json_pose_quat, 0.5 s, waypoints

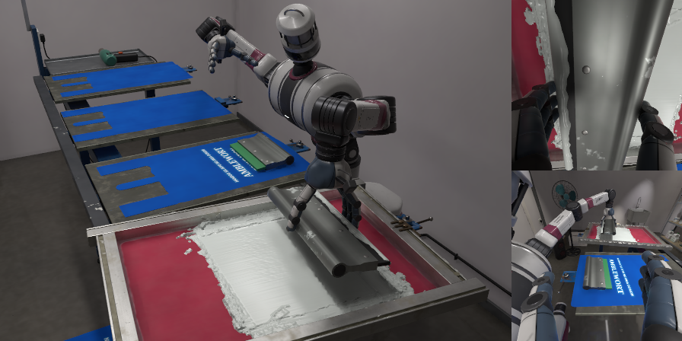R 452 -39 237, 3 96 -27, 99 0 12, 126, tips 0 -75 145, 23 74 147, 0 74 147, -23 74 147. L 582 707 91, 8 5 -100, 99 -15 7, 119, tips 0 72 146, 23 -64 147, 0 -64 147, -23 -64 147. Camera 1132 1494 695, -40 -80 -45, -89 45 -1
{"right": {"position": [0.452, -0.039, 0.237], "rotation": [0.395, -0.537, -0.587, -0.460], "gripper": 0.126, "thumb": [0.000, -0.075, 0.145], "index": [0.023, 0.074, 0.147], "middle": [0.000, 0.074, 0.147], "ring": [-0.023, 0.074, 0.147]}, "left": {"position": [0.582, 0.707, 0.091], "rotation": [0.008, 0.757, 0.651, 0.047], "gripper": 0.119, "thumb": [0.000, 0.072, 0.146], "index": [0.023, -0.064, 0.147], "middle": [0.000, -0.064, 0.147], "ring": [-0.023, -0.064, 0.147]}}

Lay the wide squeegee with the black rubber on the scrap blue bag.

{"left": {"position": [0.600, 0.643, 0.136], "rotation": [-0.031, 0.863, 0.481, 0.152], "gripper": 0.104, "thumb": [0.000, 0.045, 0.152], "index": [0.023, -0.051, 0.149], "middle": [0.000, -0.049, 0.149], "ring": [-0.023, -0.050, 0.149]}}
